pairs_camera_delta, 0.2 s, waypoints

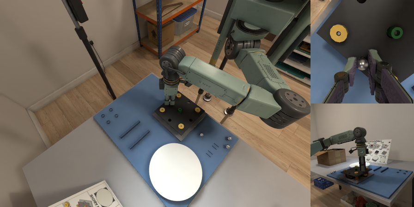R 69 -19 687, 4 52 85, -4 86 -52, 18. Base. Camera 666, -4 -52 -85

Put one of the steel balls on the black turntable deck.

position x=+1 y=+3 z=+3 grip=-8
